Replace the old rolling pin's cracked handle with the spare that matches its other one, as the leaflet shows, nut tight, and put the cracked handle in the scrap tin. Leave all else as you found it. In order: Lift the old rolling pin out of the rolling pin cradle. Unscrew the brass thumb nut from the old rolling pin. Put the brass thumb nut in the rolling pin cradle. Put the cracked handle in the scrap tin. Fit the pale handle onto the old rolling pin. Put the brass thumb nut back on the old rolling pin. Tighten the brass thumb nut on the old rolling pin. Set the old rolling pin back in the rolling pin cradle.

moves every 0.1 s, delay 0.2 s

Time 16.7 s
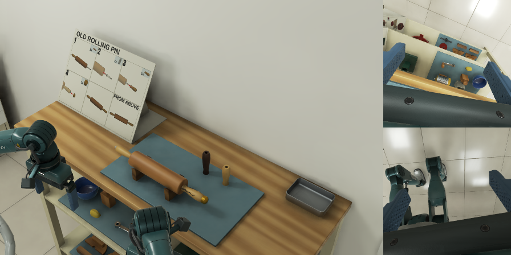C539 R482730393500600500587500451110e498683320 L412731459500600500413500549110e343703470

hold
R500498500 L500498500
R500492500e500492500 L500492500e500492500
R500485500e500484500 L500485500e500484500
R500478500e500478500 L500478500e500478500
R500473500e499476500 L500473500e501476499
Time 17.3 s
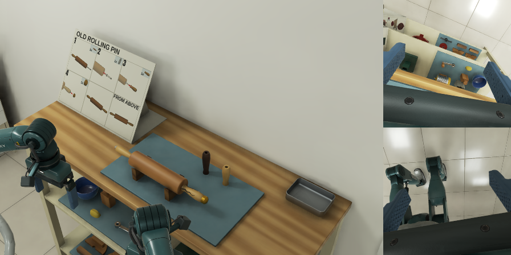C539 R482726393500600500587500451110e498679320 L412727459500600500413500549110e343699470

R500473500e499476500 L500473500e501476499
R500476500e499478500 L500476500e500478500
R500479500e500479500 L500479500e500479500
R500480500e500479500 L500480500e500479500
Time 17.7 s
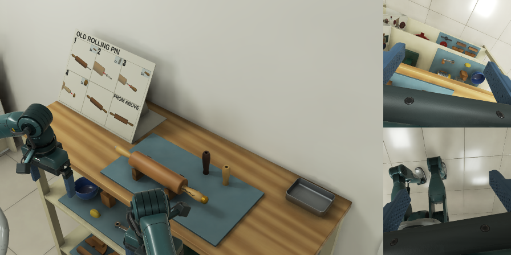C539 R483714393500600500587500450110e498669320 L412715459500600500413500549110e343690470

R500481500e501480500 L500481500e500479500
R500480500e500479500 L500480500e500479500
R500479500e500479500 L500479500e500479500
R500481500e500479500 L500481500e500480500
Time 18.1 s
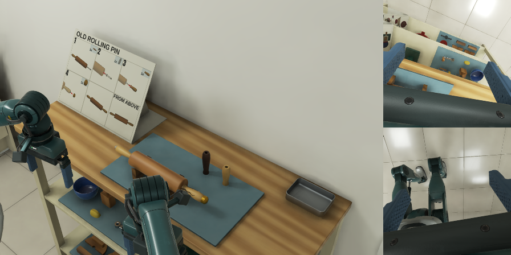C539 R483707393500600500587500450110e498661320 L412708459500600500413500549110e343681470

R500487500e502482500 L500487500e499483501
R500494500 L500494500
hold
hold
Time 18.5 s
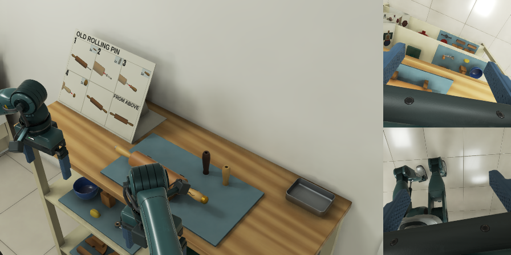C539 R482701393500600500587500451110e498654320 L412702459500600500413500549110e343674470

hold
hold
B501500500
B506496500
B517490500
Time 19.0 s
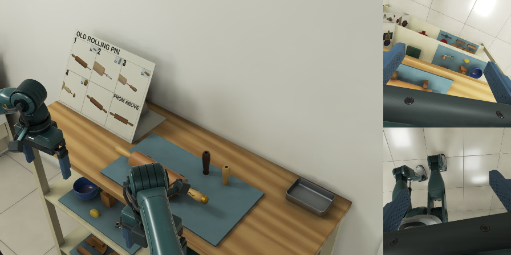C539 R483701393500600500587500451110e498654320 L412702459500600500413500549110e343674470

B529482500
B540475500
B547471500
B552468499
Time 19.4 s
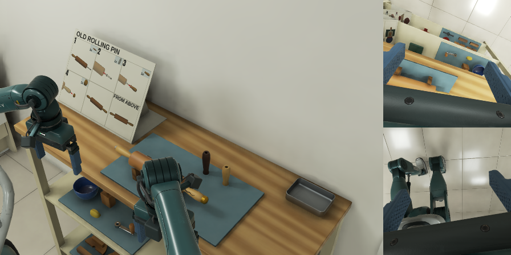C539 R493701399500600500587500450110e509654326 L423702465500600500413500549110e354674476

B554467499
B552468500
B547472500
B539476500
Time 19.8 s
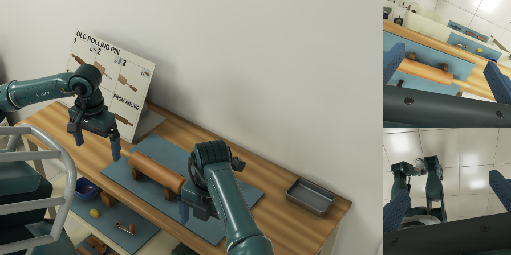C539 R517701412499600500587501450110e532654339 L447702478500600500413500549110e377674489

B529482500
B518489500
hold
hold
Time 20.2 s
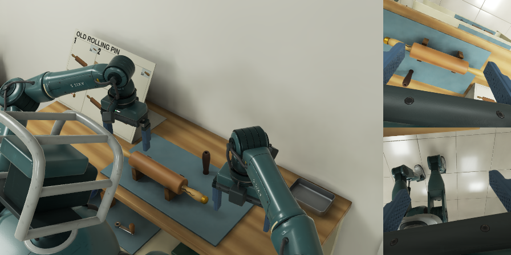C539 R531701420499600500587501450110e546654346 L461702485500600500413500549110e391674497

hold
hold
hold
hold
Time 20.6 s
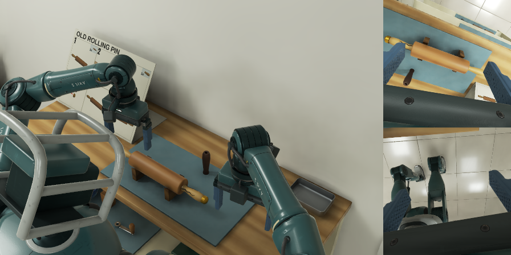C539 R530701419500600500587500450110e545654346 L460702485500600500413500549110e391674496

hold
B502501500
B511505500
B523510500
B530514500
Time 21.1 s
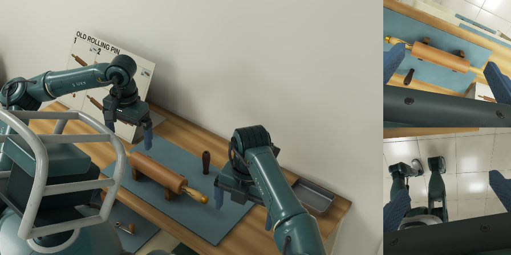C539 R530701420500600500587501450110e546654348 L460702485500600500413500549110e391674498

B527512500
B514506500
hold
hold
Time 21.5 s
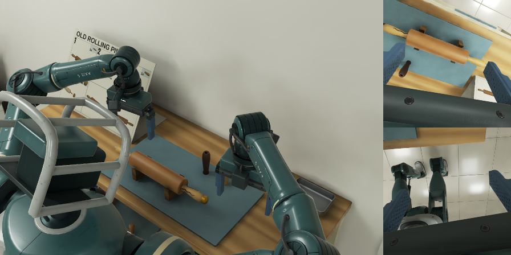C539 R531701433500600500587500450110e547654359 L461702498500600500413500549110e392674509

hold
hold
hold
hold
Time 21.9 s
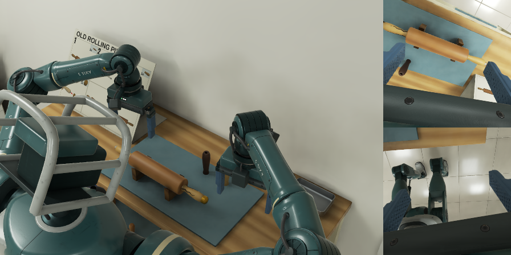C539 R531701432500600500587500450110e547654358 L461702497500600500413500549110e392674509

L500502500500498500500
L501504502500496500496e497495498
L503508503500492500500e496492497
L504511504500488500495e496492497
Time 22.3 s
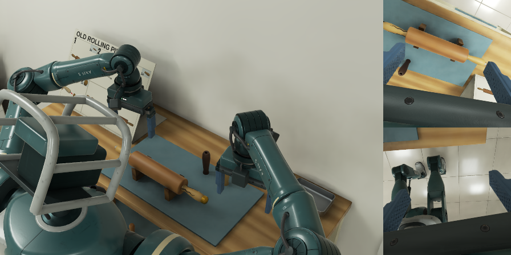C539 R531701431500600500587500450110e547654358 L461703497500600500412500548110e391674508

L505516505500485500500e498497499
L506518506500484500500e500501500
L506519506500483500500
L506518506500483500496
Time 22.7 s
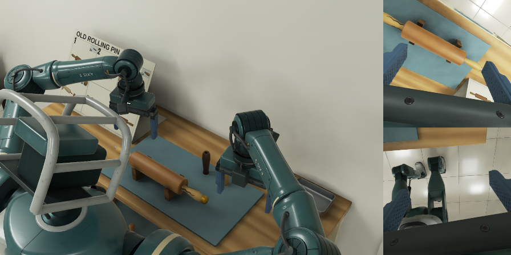C539 R531701432500600500587500450110e547654358 L463708499500600500405499531105e391672508

L506519507500482500500
L505519507500482500500
L505518507500483499500
L505517507500483499496
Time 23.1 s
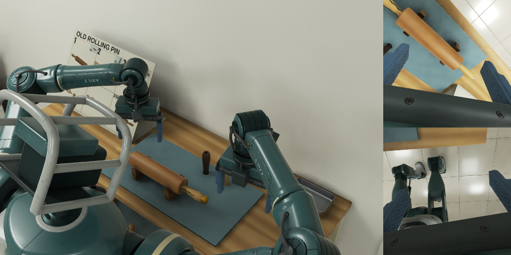C539 R531701432500600500587500450110e547654358 L465716502499600500400499506101e392674509

L506517506500483500500
L507518506500483500500
L507519506501483500500
L506519507501482500496
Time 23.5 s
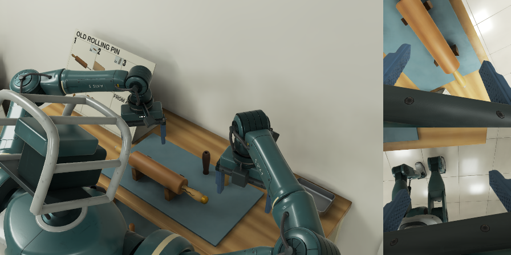C539 R531701432500600500587500450110e547654358 L468723505500600500402500481097e393677510

L506518506500482500500
L507518507500483500500
L506518507500483500500e505504501
L505518506500483500496e504504501
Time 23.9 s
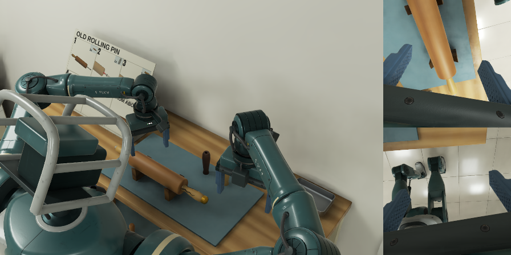C539 R531701432500600500587500450110e547654358 L471731507500600500410500456093e396680510

L505518506500483500500e504504501
L505518506500483499500
L505516506500484500500
L504514505500486500500
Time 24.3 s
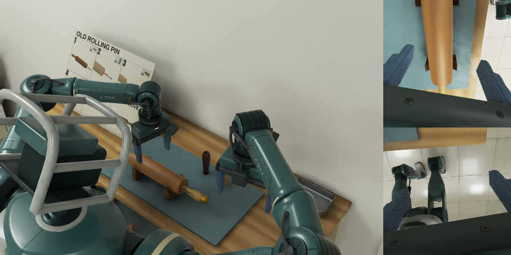C539 R531701432500600500587500450110e547654358 L473740511500600500426500433089e398682511

L503510503500490500500
L502506502500495500500
L502502501500498500500
L501501500
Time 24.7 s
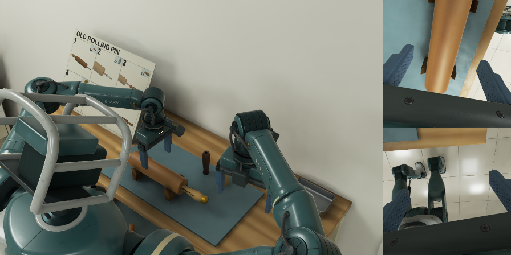C539 R531701432500600500587500450110e547654358 L474744512499600499437499423089e400684511

hold
hold
L500502500501500500497
L500506500500500500494
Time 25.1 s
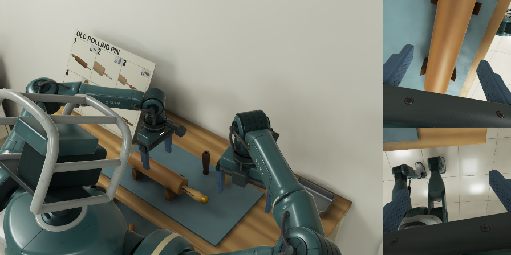C539 R531701432500600500587500450110e547654358 L475745512499600499438499422089e400684511

L500511500500500500500
L500516500500500500497
L500520500
L500523500
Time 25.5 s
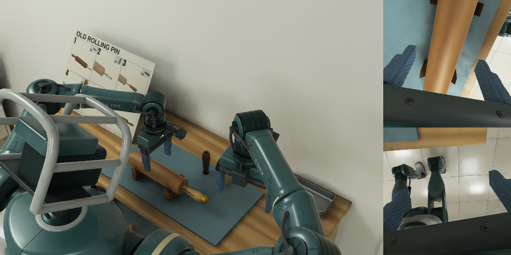C539 R531701432500600500587500450110e547654358 L475749512499600500438500422080e400686511

L500524500
L500524500
L499521500
L499518500500500499497
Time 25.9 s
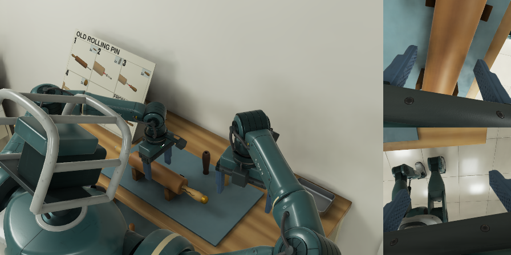C539 R531701432500600500587500450110e547654358 L475759512499600500437499422080e401691512

L500513500
L501509500
hold
hold
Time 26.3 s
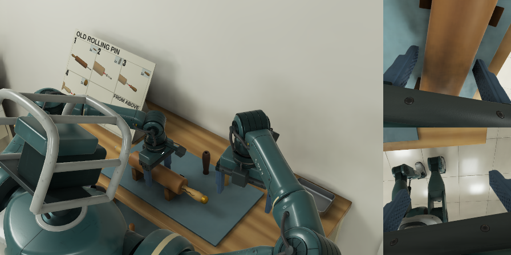C539 R531701432500600500587500450110e547654358 L475765512500600500437500422077e401694513

hold
L499500500500500500460
L500500500500500500460
L500500501500500500460
L500500500500500500460
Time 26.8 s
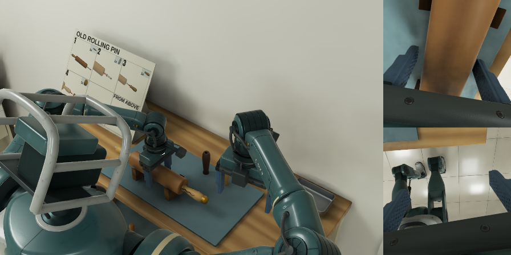C539 R531701432500600500587500450110e547654358 L475765512500600500437500422070e401694513

L500500500500500500460
L499500499500500500490
L499500499500500500490
L499500499500500500490
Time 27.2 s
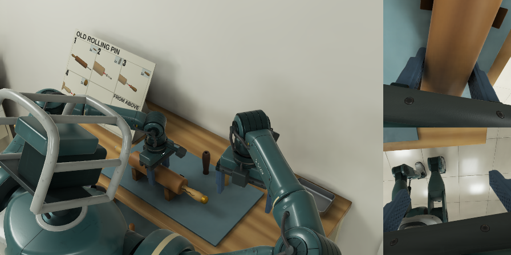C539 R531701432500600500587500450110e547654358 L475765512500600500437500422054e401694513

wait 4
L499499499
L500497500
L500494499
L500491499
L501487500
L501485500
L501482499499500499500
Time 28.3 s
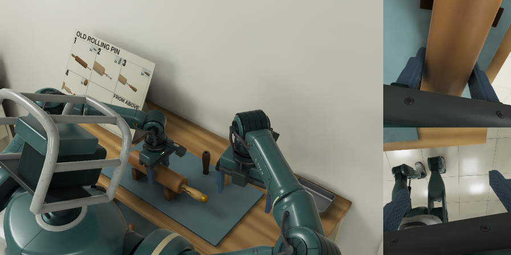C539 R531701432500600500587500450110e547654358 L475762512500600500437500422054e401693512

L501482498498500497500
L502484498496500495500
L502486497495500494500
L502487496495500494500
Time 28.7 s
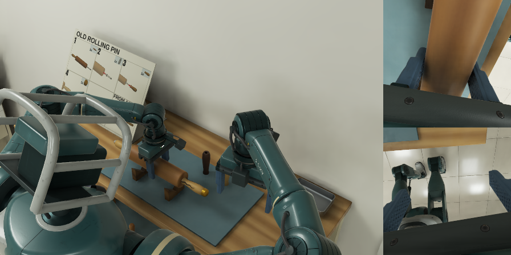C539 R531701432500600500587500450110e547654358 L476755512505600496437500422054e398691513

L502488494494500493500e488500501
L502489494493500492500e486501501
L503489495493500491500e486503501
L503488495493500491500e486505501
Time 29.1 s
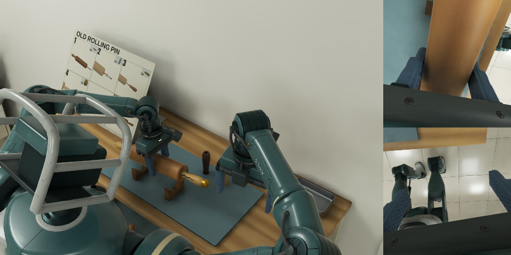C539 R531701432500600500587500450110e547654358 L476752510514598488437500422054e393691513

L503487494493500491500e488505501
L503487493493500491500e486503500
L502488494493500491500
L502487494493500491500
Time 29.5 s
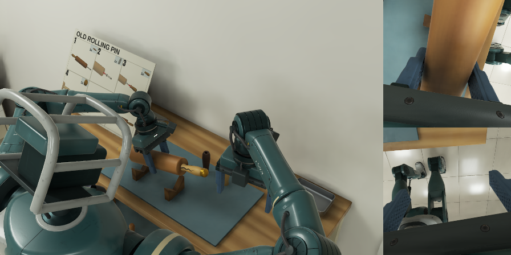C539 R531701432500600500587500450110e547654358 L478747507528593478437500422054e388693513

L502486495493500492500
L503488494493500492500
L503489495494500493500
L502491496495500494500
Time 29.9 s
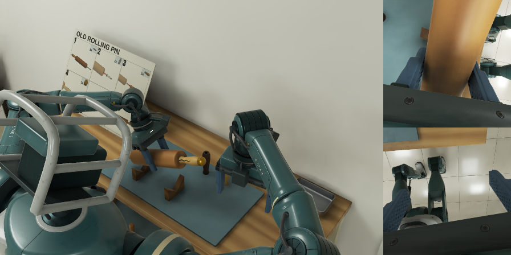C539 R531701432500600500587500450110e547654358 L479742505538587470437500422054e383696513

L501492497496500495500
L500494498
L500495499498500498500
hold
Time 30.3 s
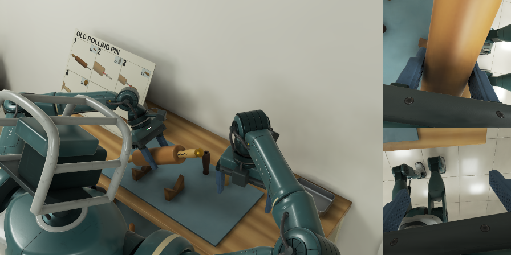C539 R531701432500600500587500450110e547654358 L479740504544583465437500422054e381697513

L500498500
hold
hold
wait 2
R500500500500501500500
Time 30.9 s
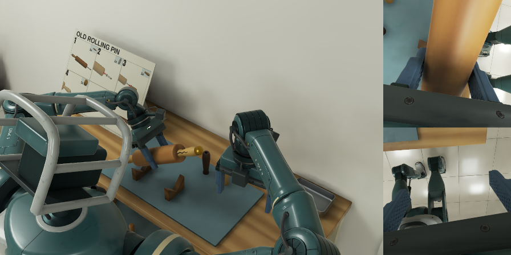C539 R531701432500600500587500450110e547654358 L480739503544582464437500422054e380698513

R502499499501504501500
R504499498502507501500
R506498498503511502500
R507498497504516503500e501505488
R509497497505520504500e500507485
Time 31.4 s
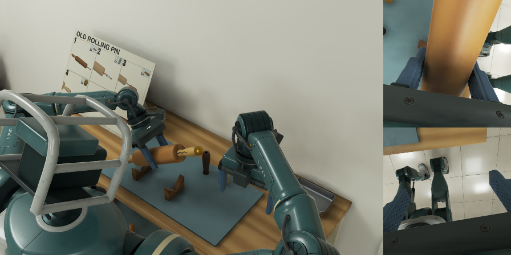C539 R533701431498600503582503442110e547656356 L480739503544582464437500422054e380698513

R510498497506522505500e501510483
R512498497507526507500e502514482
R513498496507529509500e502517481
R513499496507531510500e502520481
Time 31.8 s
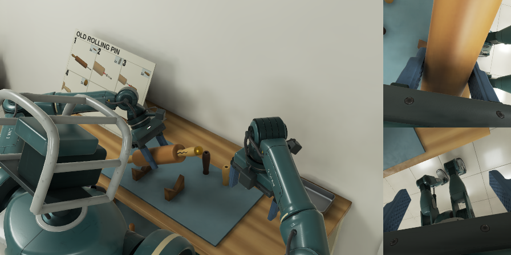C539 R537700430492599513558515420110e548660350 L480739503544582464437500422054e380697513

R513499497506532512500e503522482
R513500499506533515500e504524483
R513501501506535518500e505526485
R511502502505535520500
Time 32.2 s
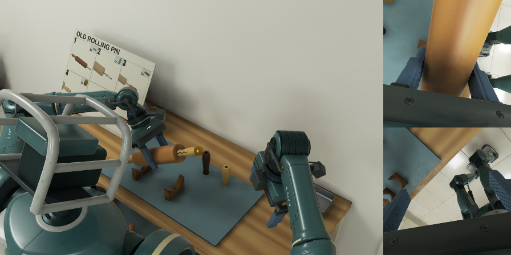C539 R543699429484595527512529405110e549669342 L480739503544582464437500422054e380698513

R509503505504535522500
R507504508503534524500e508532494
R505504511502532526500e509532499
R502503514500531528500e510533502
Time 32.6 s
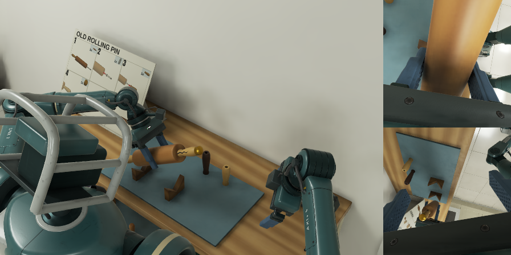C539 R547701431473586544455530415110e552681338 L480739503544582464437500422054e380697513

R499503517498528529500e511531508
R496502520496526530500e513529513
R493501522494523530500e513525516
R490500524492521529500e512522520
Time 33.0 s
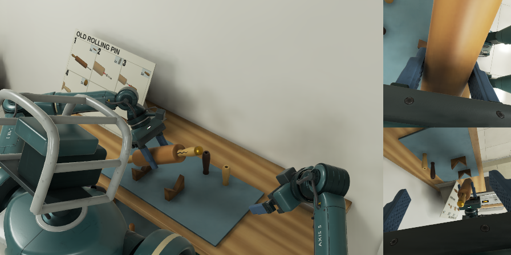C539 R547702438461573556418500443110e556695341 L480739503544582464437500422054e380698513

R487499526490520529500e512519522 Le500499499
R485497527489518527500
R483496527488515525500
R481496527487513524500
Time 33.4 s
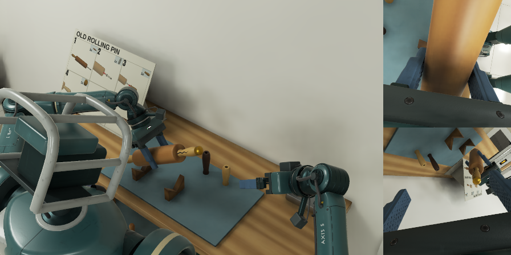C539 R542701449449562560414459470110e561704351 L480739503544582464437500422054e380697513

R480495525487512522500e508500526
R478494524486511519500e506482516
R479493521486511517500e505483516 L499498500
R479494519486510515500e505489520
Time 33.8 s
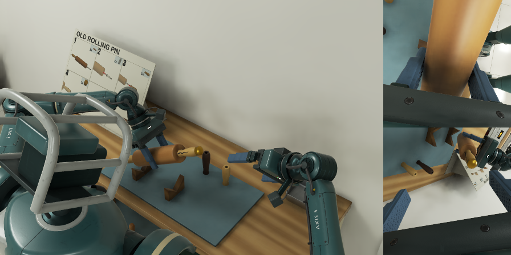C539 R534700460441556558429430495110e565706362 L480739503544582464437499422054e380698513

R481497517486508513500e504494521
R483495515488507511500e503492520 Le500498500
R484496513489507509500e502491517 Le501498500
R486497510490506506500e501492514 Le501500500
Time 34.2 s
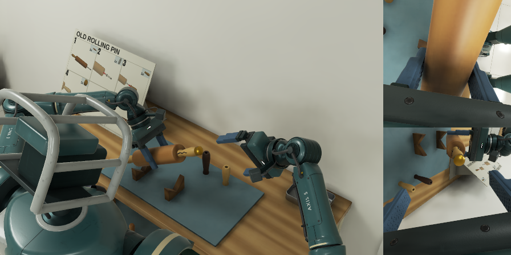C539 R525698467437556554445419519110e566702371 L480739504544582464437500422054e380697513

R488497509492505505500e500491512
R491498507494504504500
R493498504495503503500
R496499502497502502500
